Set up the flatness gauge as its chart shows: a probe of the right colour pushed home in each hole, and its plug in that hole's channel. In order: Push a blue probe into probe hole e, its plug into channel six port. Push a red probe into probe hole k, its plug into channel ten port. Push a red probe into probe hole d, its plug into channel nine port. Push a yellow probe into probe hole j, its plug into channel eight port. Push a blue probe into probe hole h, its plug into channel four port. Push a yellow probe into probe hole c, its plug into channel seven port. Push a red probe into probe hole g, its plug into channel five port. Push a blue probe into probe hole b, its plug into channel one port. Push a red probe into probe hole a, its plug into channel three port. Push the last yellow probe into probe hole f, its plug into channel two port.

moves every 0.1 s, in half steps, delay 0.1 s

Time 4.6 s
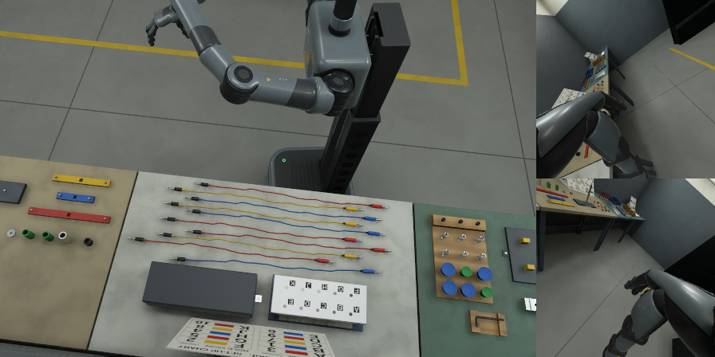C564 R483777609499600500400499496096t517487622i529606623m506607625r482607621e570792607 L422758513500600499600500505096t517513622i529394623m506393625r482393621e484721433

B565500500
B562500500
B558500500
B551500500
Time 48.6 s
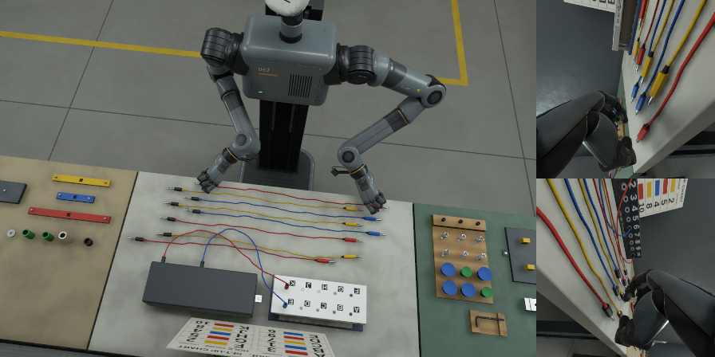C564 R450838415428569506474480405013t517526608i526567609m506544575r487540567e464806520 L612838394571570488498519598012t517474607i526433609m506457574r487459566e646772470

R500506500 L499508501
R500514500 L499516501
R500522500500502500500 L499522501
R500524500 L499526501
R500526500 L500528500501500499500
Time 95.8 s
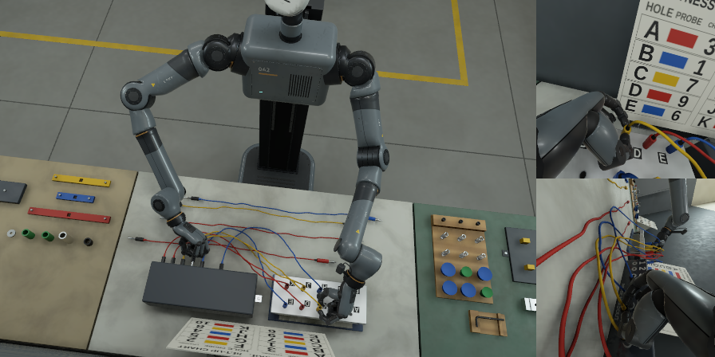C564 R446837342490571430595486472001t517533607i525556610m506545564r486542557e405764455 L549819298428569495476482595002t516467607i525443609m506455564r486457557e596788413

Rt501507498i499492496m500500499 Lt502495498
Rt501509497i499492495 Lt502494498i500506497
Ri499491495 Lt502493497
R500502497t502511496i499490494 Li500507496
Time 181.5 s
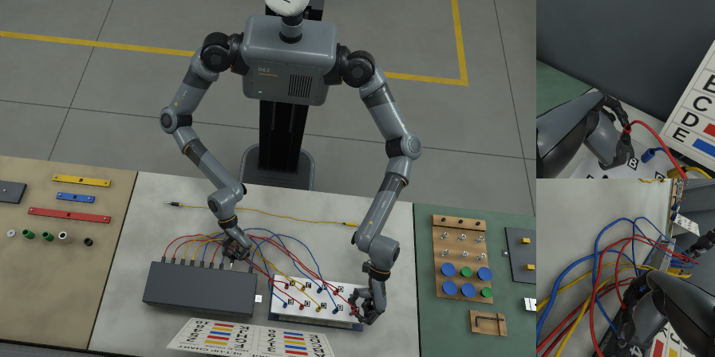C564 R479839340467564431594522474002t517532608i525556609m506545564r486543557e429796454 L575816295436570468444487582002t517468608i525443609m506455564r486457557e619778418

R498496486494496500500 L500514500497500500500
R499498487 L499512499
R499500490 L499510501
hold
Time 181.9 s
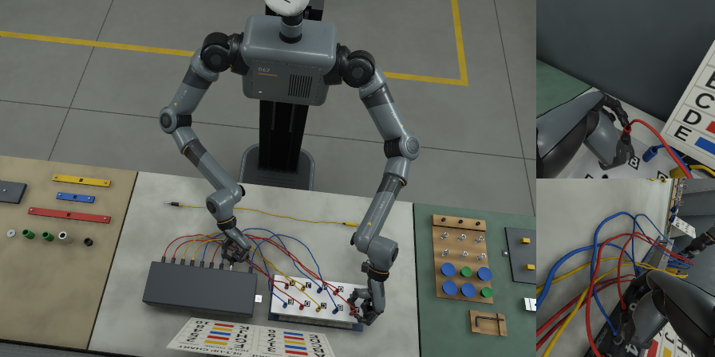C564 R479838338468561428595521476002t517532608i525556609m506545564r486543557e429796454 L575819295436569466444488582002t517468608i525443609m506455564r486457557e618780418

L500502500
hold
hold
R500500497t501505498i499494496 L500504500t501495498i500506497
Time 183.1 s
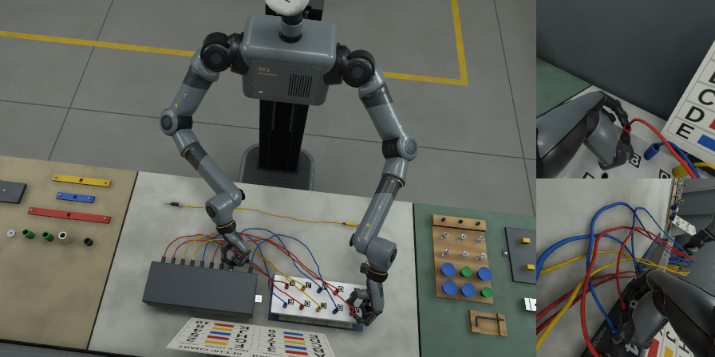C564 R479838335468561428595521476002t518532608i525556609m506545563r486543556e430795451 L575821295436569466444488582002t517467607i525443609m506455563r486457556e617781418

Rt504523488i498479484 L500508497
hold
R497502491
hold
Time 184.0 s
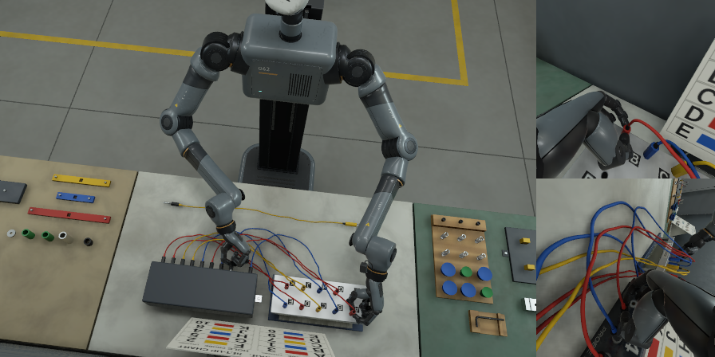C564 R478838335468561428595521476002t517533608i525556609m506545563r486543556e430795450 L574821295435569466444488582001t516467607i525443609m506455563r486457556e617781418

R497502479 L500522494
R495502474 L500526494
R495502472 L500528494
R497502473 L500530494503500500500
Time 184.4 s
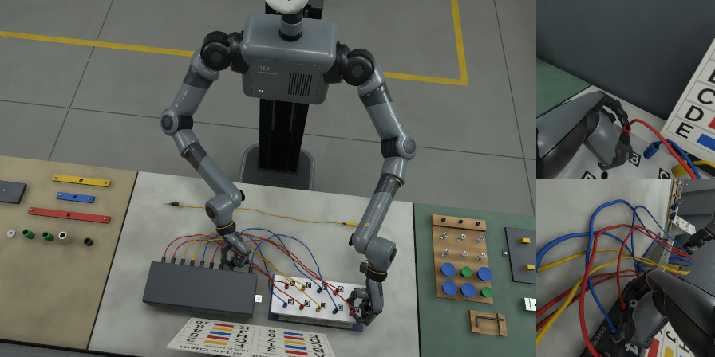C564 R478838334468561428595520476002t517533608i525556609m506545563r486543556e431795449 L574821295435568466444489582001t516467607i525443609m506455563r486457556e616781418

R497502479 L502532496
R498502483 L502526496
L502528496
L502530496
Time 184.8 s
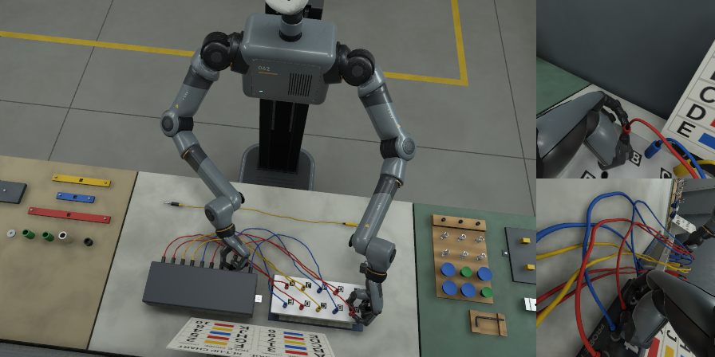C564 R478838332468561428595521476002t517532608i525556609m506545563r486543556e431794448 L574823295435568466444488582001t516467607i525443609m506455563r486457556e615782418

hold
hold
R499500487t502512495i499489494 L503524497t502489495i499511493
R500498494t500501500i500499500 L504516499t499500500i500501500
R497488508499504501500t500499500i500501500 L511500506504500496500t500501500i500499500
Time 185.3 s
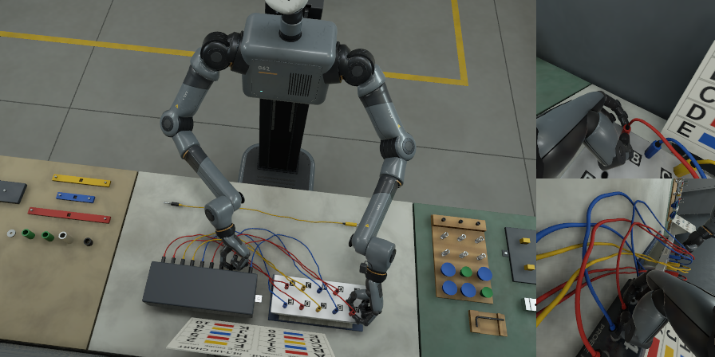C564 R478838332468561428595521476002t517532608i525556609m506545563r486543556e431794448 L574823295435568466445488582002t516467607i525443609m506455563r486457556e615782418

R493476525499508499500t500498500i500502500 L518484519503502492500t500502500i500498500
R481470547496518496500t500497500i500502499 L521468540502504482500t500503500i500497500
R466468564493528495500t500496500i500501499 L522470564504508472500t501506500i501492500m500501503r500501503e554474532
R455476569492538491500t500493500i501508499m500499504r500499504 L514484580507510461500t501506501i501492500m500500506r500501505e555472536
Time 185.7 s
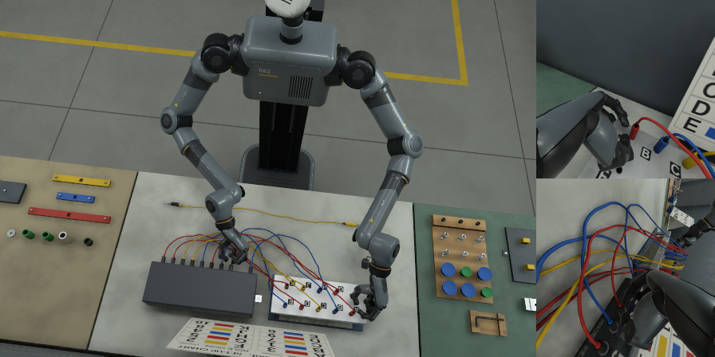C564 R476833338463560430593518467005t517530608i525559609m506545563r486543556e429797454 L579820300442575469445492583005t516469607i525441609m506455563r486457556e621780421

R447486566490546490500t500496500i501507500m500500506r500499505 L510500584509512454500t501504501m500500506r500501505e547474536
R440496561489552491500m500500506r500499505 L505512585509512451500m500500506r500501506e538478533
R438500560489552491500m500500506r500499506 L504516586509514448500m500500505r500501505
R440502561489552491500m500500505r500499505 L502520591510514447500m500501505r500501505
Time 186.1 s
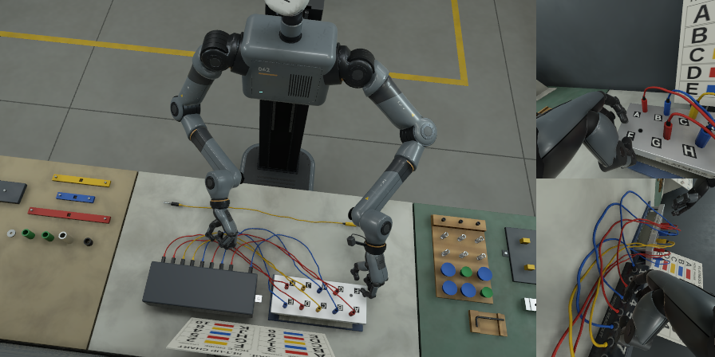C564 R464831353445559441577509437013t517526608i526566609m506545569r487541561e435805473 L582821319468592477451505587013t517474608i526434609m506456571r487459563e631775429

R440502561489552491500m500499504r500499504 L499518591509512448500
R440504561489552491500m500500503 L498520589510512449500
R438504560488552490500r500500501 L498522586512512448500e511488506
R440506559490552490500m500500501 L500524588510512447500
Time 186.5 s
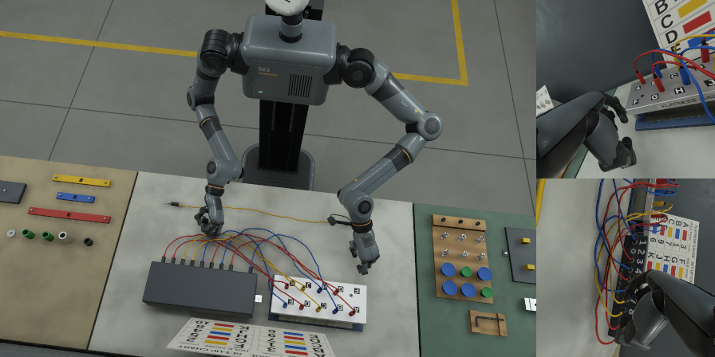C564 R451831367431560459550497413013t517526608i526566609m506544574r487540566e447811489 L583825338503599484464516592013t517474608i526434609m506457575r487460567e636772434

R441506560490552490500 L500524588510514447500
R441506560489552491500e534500537 L498524589512514448500
R440508561489552491500e513496529 L497526588512512448500
R441510557490550490500e506496521 L497530585510510449500
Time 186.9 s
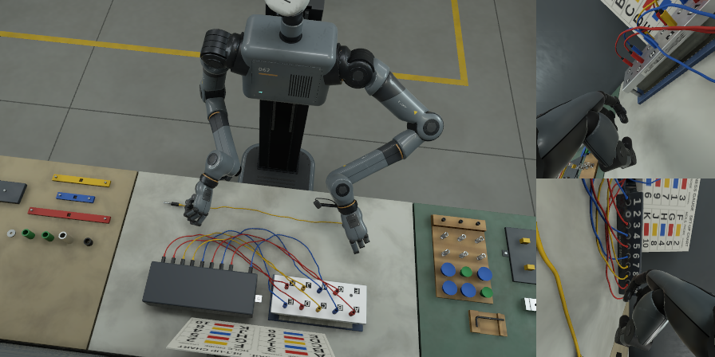C564 R438832380425563481514487402013t517526608i526566609m506544575r487541566e457812499 L585829357539591488480521596013t517474608i526434609m506457575r487460567e637772435

R444514555492548491500e499496517 L497532582509512451500
R454516548493540493500e501496513 L499532572509510456500
R463518540495532494500e510498510 L499530558507508466500
R478520523496520496500 L500526535505504479500
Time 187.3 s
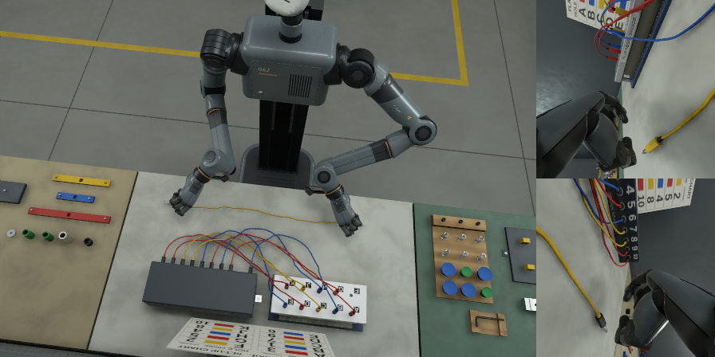C564 R427835392426568501482481404013t517526608i526566609m506544575r487541566e457811503 L586835373566574488495520598013t517474608i526434609m506457575r487460567e634777435

R488518511499510499500 L499522517503502489500
R496512504500504500500 L500514506
hold
hold
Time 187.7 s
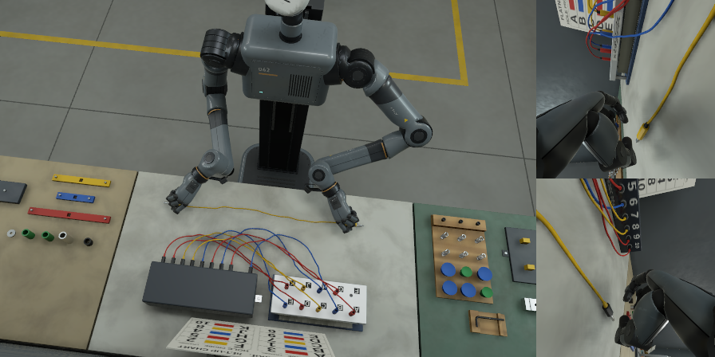C564 R425838395428569505474480405013t517526608i526566609m506544575r487541566e459811504 L586838377571569488498519598013t517474608i526434609m506457575r487460567e632780435

hold
R501506499 L500506500
R501514499500502500500 L499516499
R500522497 L499522499500498500500
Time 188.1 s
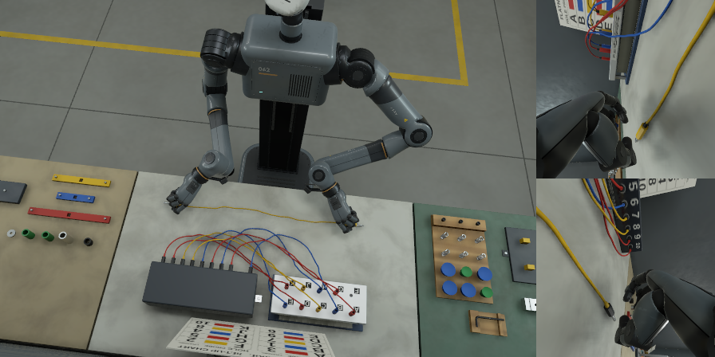C564 R425839395428569505474480405013t517526608i526566609m506544575r487541566e459811504 L586839377571569488498519598013t517474608i526434609m506457575r487460567e632780435

R500524497 L501526499
R500526500 L500526500
R500524500 L500524500
R500518500 L500518500
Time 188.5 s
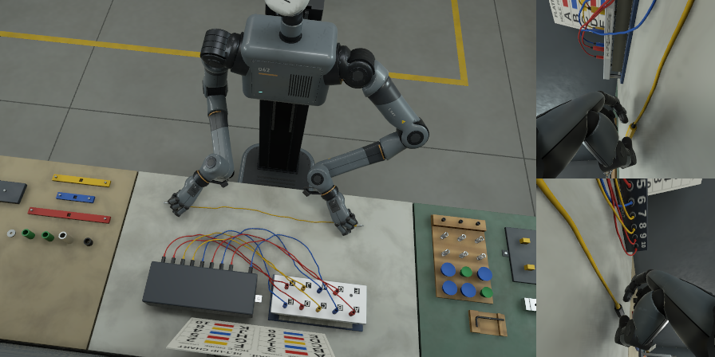C564 R425844394428569506473480406013t517526608i526566609m506544575r487541566e459811503 L586844377571569489497519598013t517474608i526434609m506457575r487460567e630782435

R500510500 L500512500
hold
R500502500
Lt501500500
hold
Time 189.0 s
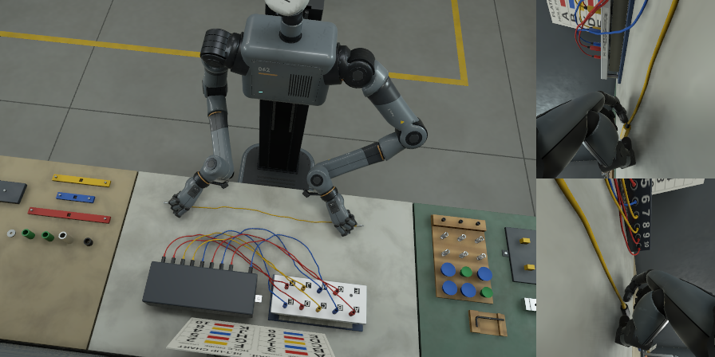C564 R425846394427569506474480406013t517526608i526566609m506544575r487541566e459811503 L586846377571570489497519598013t516474608i526434609m506457575r487460567e630783435

Rt501503500i500497500 Lt501497500i500503500
Rt500505500i499495500 Lt501495500i500505500
Li500505500
Rt500503500i499495500 Li500505500
Ri499495500 Li499505500
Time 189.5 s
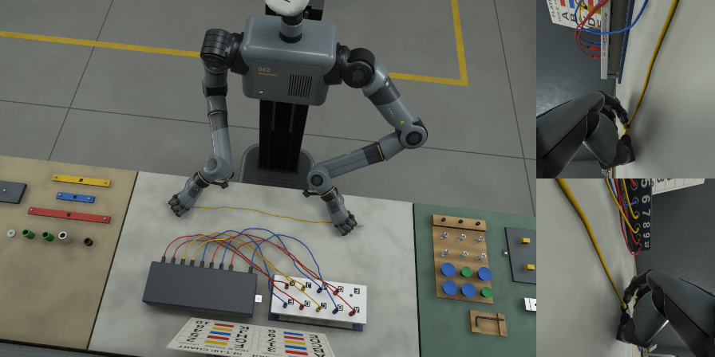C564 R425846394428569506474480406007t517530608i525562609m506544575r487541566e459811503 L586847377571570489497519598007t517470608i525438609m506457575r487460567e630783435

Rt500501500i499495500 L500502500t500499500i499505500
Rt500502500i499495500 Lt500498500i500505500
Rt500499500i500499500 L500504500t500497500i500501500
R500504500t501501499i500498499m500500499 Lt500499499i500502499
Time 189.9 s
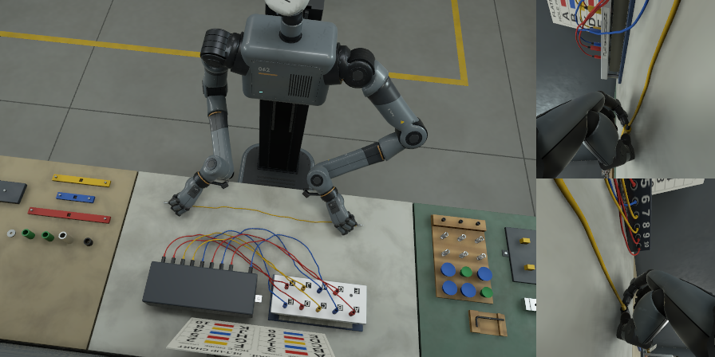C564 R425846394428569506474480406003t517531608i525557610m506544575r487541566e459811503 L586846376571569488497519598003t517469608i525442609m506457575r487460567e630783435

R500506500t501504498i500496497m500500497r500500497 Lt501497498i500504498m500500498r500500498
Rt501506497i499495496 Lt501496497i500506497m500500497r500500497
R500506500i500495497m500500497r500500497
Rt501506498i500494498m500500497r500500497 L500504503t501495498i500507497m500500497r500500497
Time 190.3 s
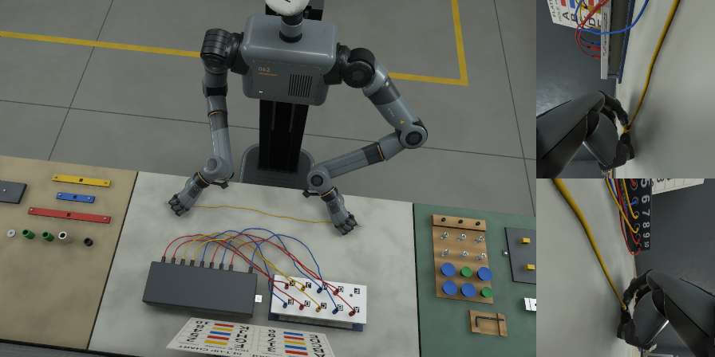C564 R425846394427569506473480406002t517532607i525557608m506544572r487541564e459811503 L586846376571569488497520598002t517468607i525443609m506456573r487460565e629783435

R501506501m500500497r500500497 Lm500500497r500500497
Rm500500497 Lm500500497
R500508500m500500497r500500497 L500506500m500500497r500500497
hold
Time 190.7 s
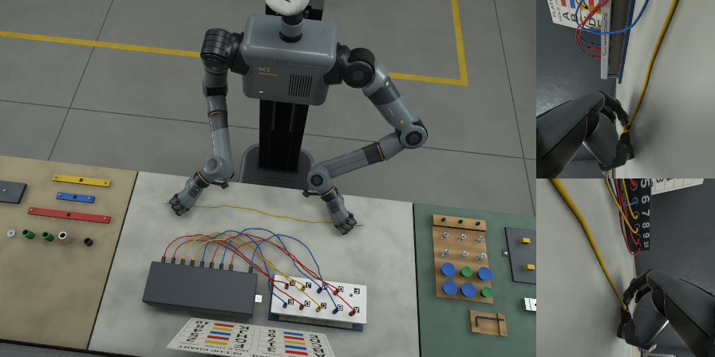C564 R425846394427569505474479406002t517532607i525557609m506544569r487541561e459811503 L586846377571570488497520598002t517468607i525443609m506456569r487460561e629783435

Rm500500497r500501497 Lm500500497r500500497
hold
Rm500500497 Lm500500497r500499498
Rm500501498r500501499
R500506500t501507498i499493497 L500504500t501494498m500499498
R500498500t501508497i499491496m500501499r500501499 L500498500t501492498i499508496r500499499
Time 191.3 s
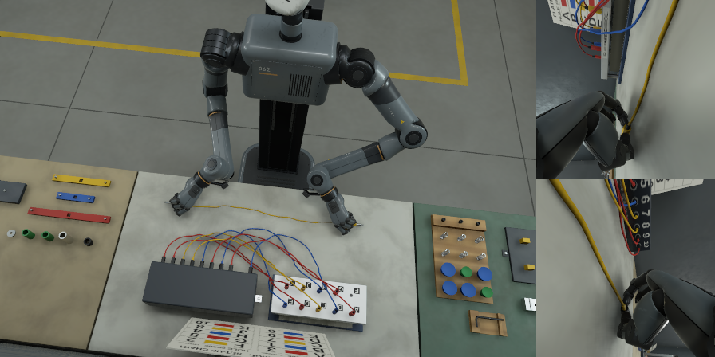C564 R425846394427569505474479406002t517532607i525556609m506545564r487542557e459811503 L586847377571570488497520598002t517468607i525443609m506456565r487459558e629784435

R503486497501498499500i499491495 L500490500500500500500t501492497i499509495m500499499
R513464488500490500500t502509497i499490495 L499472493498498504500t501493498i499508496r500499499
R526448478500480500500t502507498i499493496 L498458486498498510500t501496499i499506497r500499499
R547448465501466501500t502504499i500495497 L499452476497496517500i499505498r500499500
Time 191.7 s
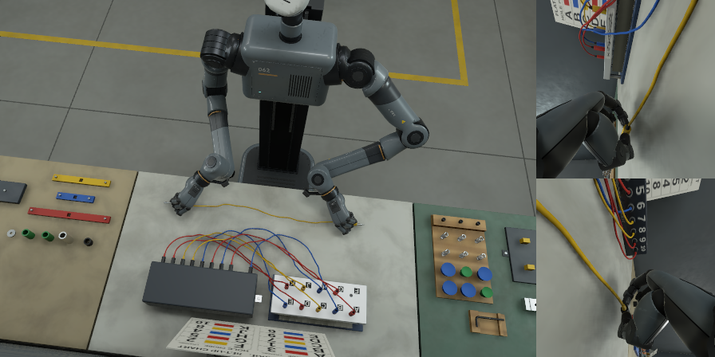C564 R426843393428569503476480405002t516532607i525556609m506545563r486543556e459812503 L586844376570570489496520598002t517467607i525443609m506455564r487458557e630783436

R561456451501454501500 L500454467496494523500
R570468443501448501500t502505498 L499458457496494528500t501496499
R573476440503446500500t502506498i500494497 L496464455495492530500m500500501e516474496
R573482440503444500500t501507498i499493496 L497468453495492532500
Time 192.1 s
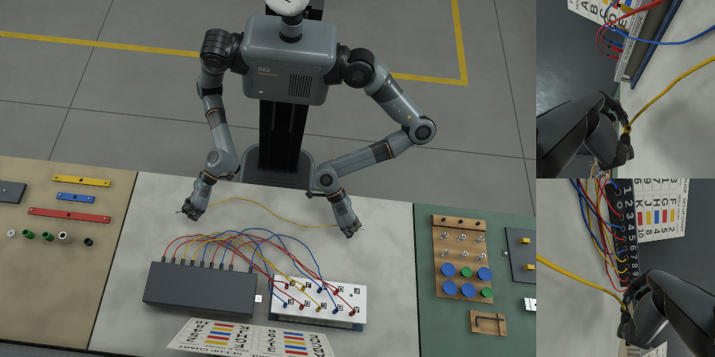C564 R440833381430568479511482402002t517532607i525556609m506545563r486543556e454811502 L585834368556582489488521597002t517468607i525444609m506455564r486457557e634778436

R573486440503444500500t501508497i499492495 L498468450494492535500
R573488443501446499500t502509497i499491495e437488452 L498468448493492537500i500505497
R574488442501446499500t502509496i499490494 L498470442493490539500
R573490440503444500500 L498470436493490545500
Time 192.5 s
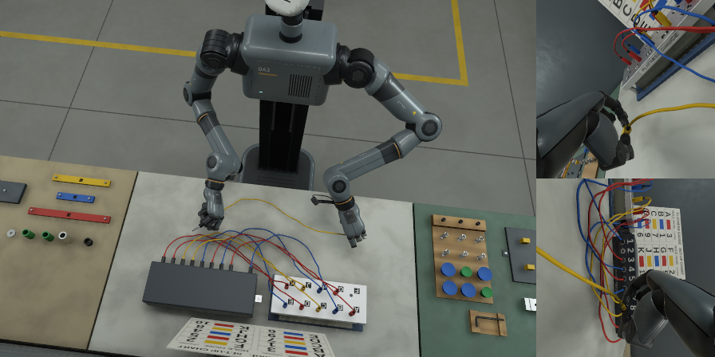C564 R456830367443569455549484414002t516533607i525556610m506545563r486543556e443809493 L583828357534594489476520595002t517468608i525444609m506455564r486457557e636773435

R573490440503444500500 L497470432493488548500
R570492443501446499500 L496470428491488549500t502494498i500506496m500500499e503492497
R566494447501450499500 L496468425490488551500i500507496e499496496
R558496454504456499500 L497468426491488552500t502492497e496502496
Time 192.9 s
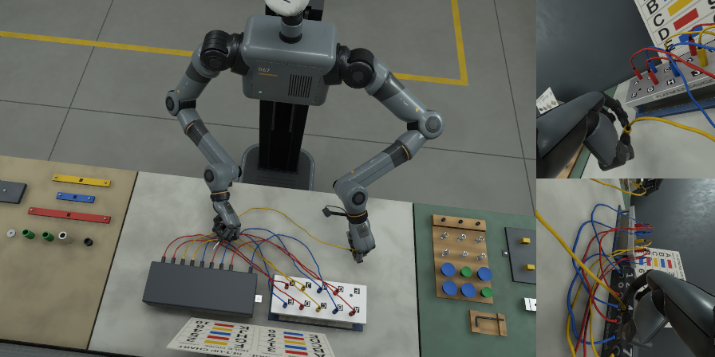C564 R472828354464569437578486439002t516533607i525556610m506545563r486543556e430803478 L581822342500599486462513591002t517468608i525444609m506455564r486457557e637772435

R553498457504460499500 L496472428491486552500i500508495e492510494
R544504462501464499500 L497474426490486553500t502491496i499509494
R537508466501470499500 L496476425491488552500
R528516471501476499500 L496480428490488551500
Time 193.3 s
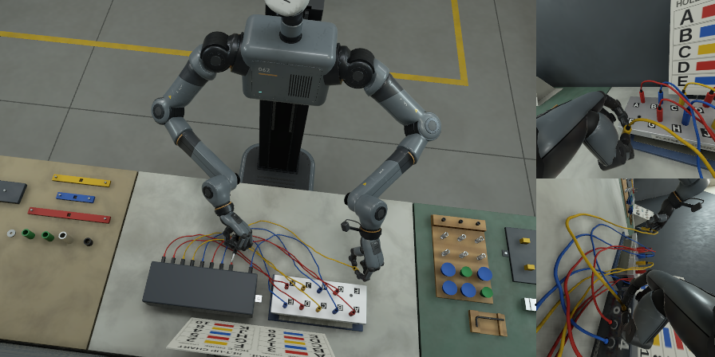C564 R483828345482570431592487463002t516533607i525556610m506545563r486543556e422794462 L579815325464591478450501586002t517468607i525444609m506455563r486457557e635773433

R521524478501482499500 L494488432490488548500
R512536486501490499500 L495502445493490539500
R505542490500494500500t503508497i499491494 L496512457495492530500
R502538496t503507497i500492495 L497516476497494517500
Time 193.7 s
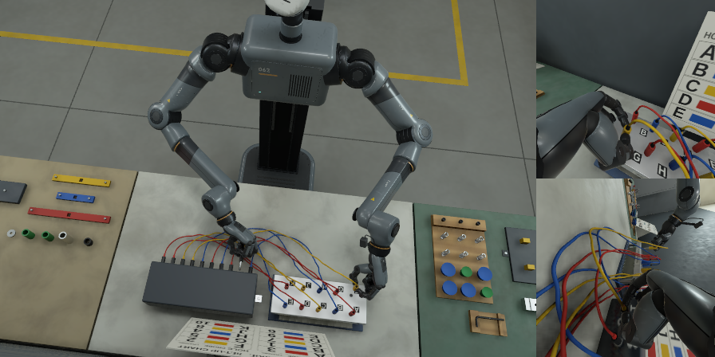C564 R487834341490571430595487473002t516533607i525556610m506545563r486543556e421789453 L577813312439574471445488583002t517468607i525444609m506455563r486457557e630779430

R501526499t502504499i499494497 L497516491498498507500
R501514501 Lt502492497i499508495
Rt501505498 L500504503t502495499i500506497
Rm500500501r500500501 Lt502496499i500505497
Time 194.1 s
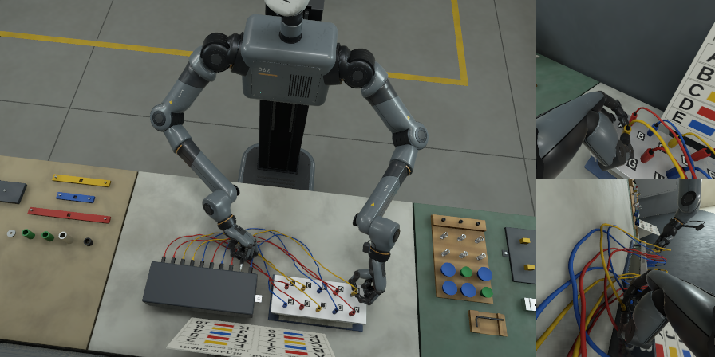C564 R487839340490571430596487474002t517532608i525556610m506545563r486543556e423790452 L576815309436570469445486582002t517468607i525444609m506455563r486457557e627781429

hold
Lt501496498
Lm500500501
hold
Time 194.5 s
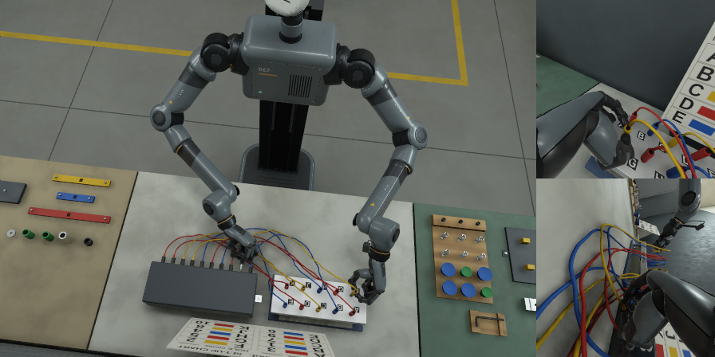C564 R487839340490571430596487474002t516532608i525556610m506545564r486543557e423790452 L576815309436570469445486582002t517468608i525444609m506455563r486457557e627781429

R499496499493500498500 L500504500
R497494497487500498500 L500508500500498500500
R497494494489500500500 L500510500
R498496489493500501500 L500512500
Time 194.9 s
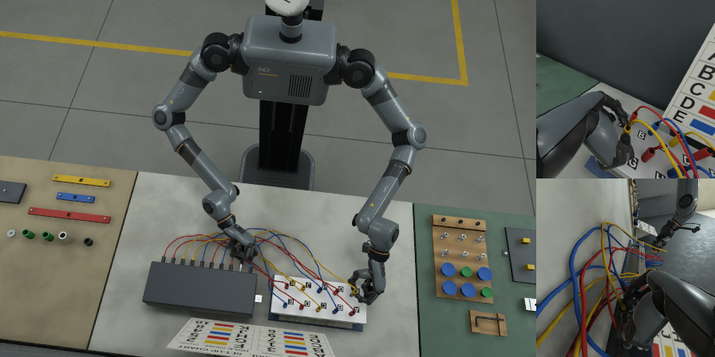C564 R487838340491568427596485474002t516532608i525556610m506545564r486543557e424792454 L576816309436570468444486582002t517468607i525444609m506455564r486457557e627782429

R499498484 L500512500501500499500
R499500484 L501512501e501496499
R498498483t501506498i499493497 L501508499
R498500486t501507497i499493496m500500499r500500499 L500508497
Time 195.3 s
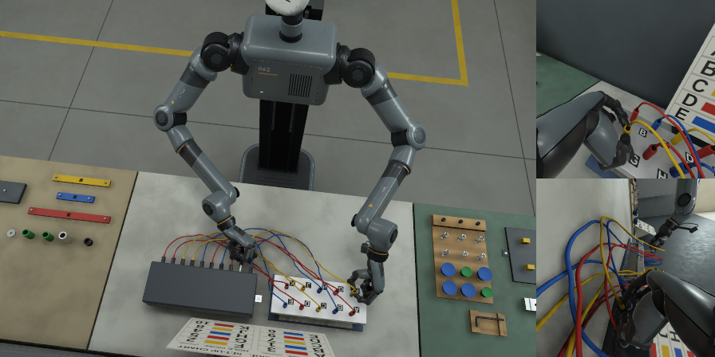C564 R487838337491565425596485475002t517532607i525556609m506545564r486543557e425793454 L576819310436571469444486581002t517468607i525444609m506455564r486457557e626782429

Rt501509497i499492496
Ri499491495
Rt501511496 L500502500
Ri499490494
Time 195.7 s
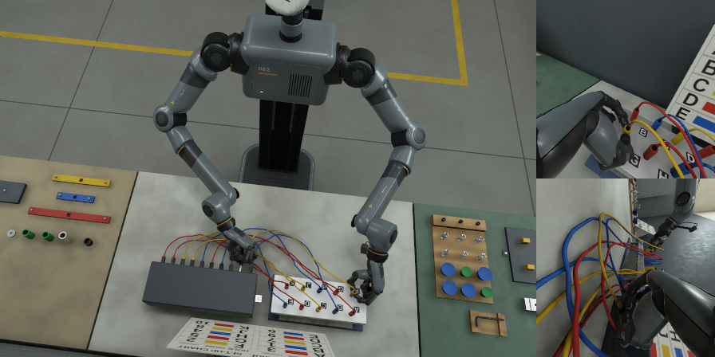C564 R487838337491565425596485475002t517531608i525555609m506545563r486543556e425792453 L576819310437571469444486582002t517468607i525444609m506455564r486457557e626782429

hold
hold
hold
R497498500
R498494507
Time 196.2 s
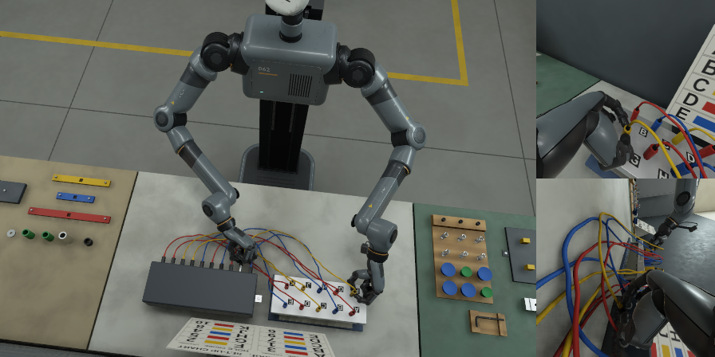C564 R487838337491565425596485475002t517532608i525555609m506545563r486543556e425792453 L576819310437571469444486581002t517468607i525444609m506455564r486457557e626782429

R501482518
R502468526t502508497i500493496
R502452523500500497500t502506497i500495497 Lt501494499i499506497m500500499
R501442513502502496500 Lt501495499i499505497
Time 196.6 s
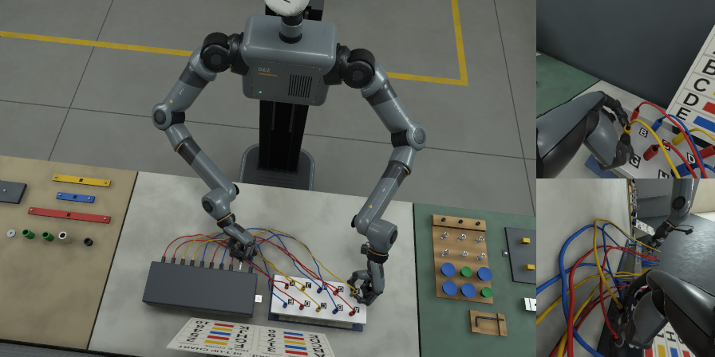C564 R487834340491565425596485475002t516532608i525555609m506545563r486543556e423792455 L576819309437571469444486581002t517468607i525444609m506455564r486457557e626782429

R500440500504502496500
R496442487506500495500t501506498m500500501r500500501
R496450469506500495500 Lm500500501
R496464455504502496500
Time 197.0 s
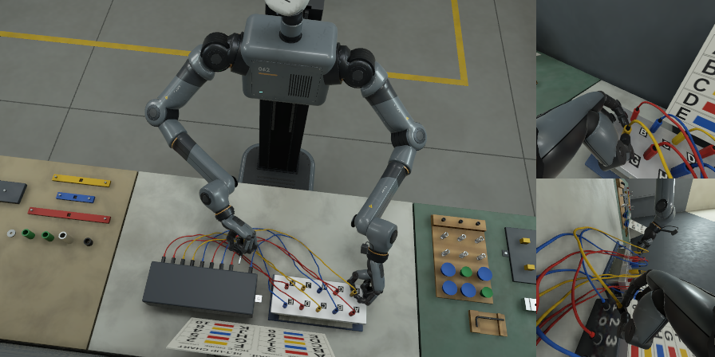C564 R487821340492567426595482474002t517532608i525555609m506545563r486543556e418786454 L576819310437571469444486581002t517468608i525444609m506455564r486457557e626782429

R494478446503500497500
R494488440503500497500
R491496437i500494497
R492502439
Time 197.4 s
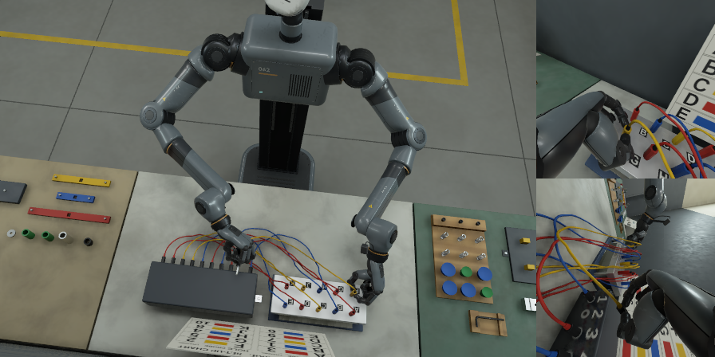C564 R486816330494569428594480473002t517532608i525555609m506545564r486543557e418779444 L576819310437571469444486581002t517468608i525444609m506455564r486457557e626782429

R494508443t501507497
R496514449t501508496i499493496m500500499r500500499
R496520460t501509496i499492495
R494524470t501510495i499491494 Lt502494498i500506496m500500499
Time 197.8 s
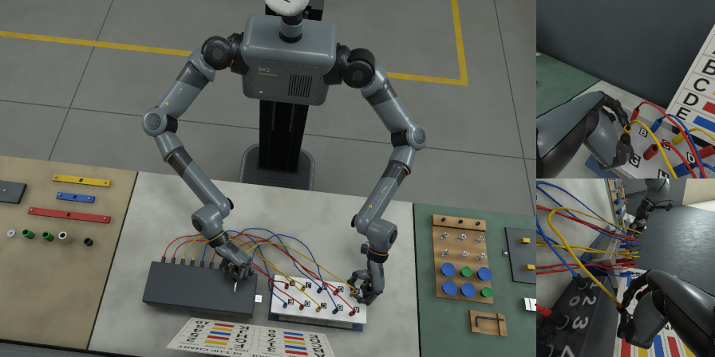C564 R484817317494569428594480472002t517532608i525555610m506545564r486543557e423774434 L576819309437571469444486581002t517468608i525444609m506455564r486457557e626782429

R498526483t502509496i500492495 Lt502495498i500505497
R499522490t502506498i500494497 Lt502494498i500506496
R500516497i500495497 Lt501496499i499505498
R500510500
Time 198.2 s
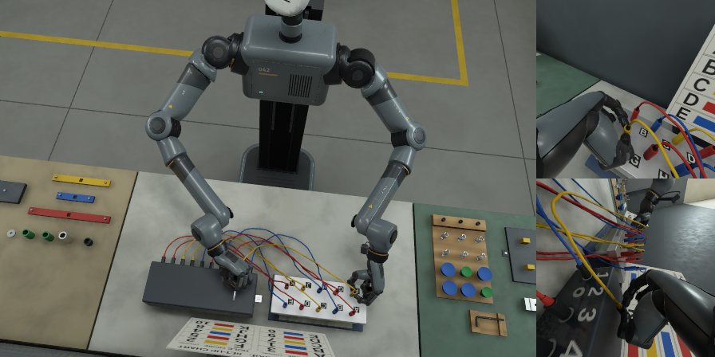C564 R483822312494569428594480472002t516532608i525555610m506545563r486543556e426772430 L576819309437571469444486581002t517468607i525444609m506455564r486457557e626782429

Rt501506497m500500501r500500501
Lt501495498i499506496
Lt501496498i500505497
hold
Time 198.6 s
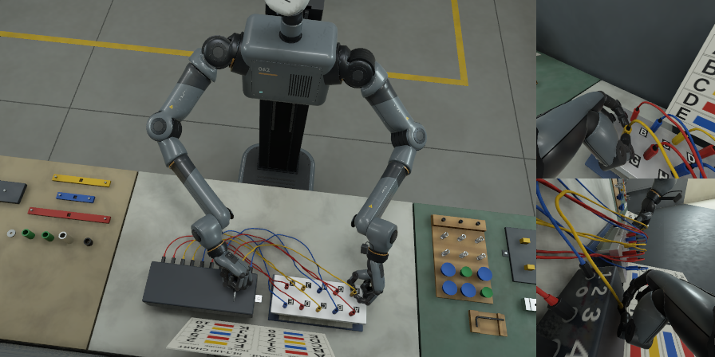C564 R483823312494569428594480472002t516532608i525555610m506545564r486543557e427773430 L576819310437571469444486581002t517468608i525444609m506455564r486457557e626782429

Rt501504498i500496498 Lm500500501
Rt500501499i500499499
R500502500t500499500i500501500
Rt500498500i500502500
Rt500497500i500502500
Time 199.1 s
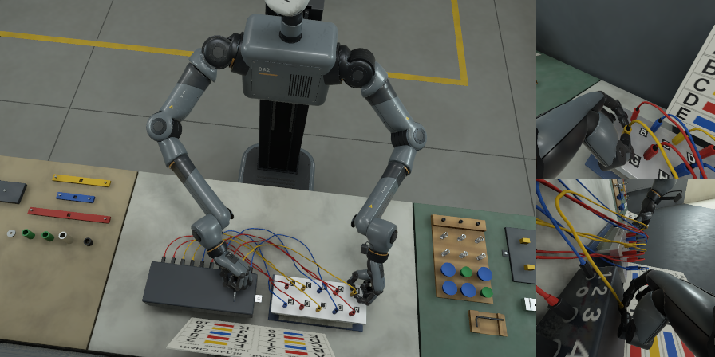C564 R483824312494569428594480472002t516532608i525556609m506545564r486543557e427773430 L576819309437571469444486581003t517468607i525444609m506455564r486457557e626782429

Rt500497500i500503500
Rt501495500i501507500m500500502r500499501
R500500503t501494501i501509500m500499505r500499505
R500500506t501497500m500500506r500498506
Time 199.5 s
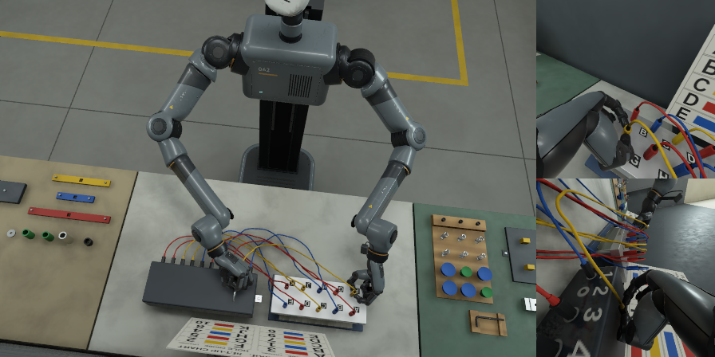C564 R483824312494569428594480472008t516528608i525559609m506545565r486542557e427773430 L576819309437571469444486581003t517468607i525444609m506455564r486457557e626782429

R500500506m500500506r500498506
R501500507t500501499m500500505r500499505
R501500507m500499504
R500498506t500501500m500499503
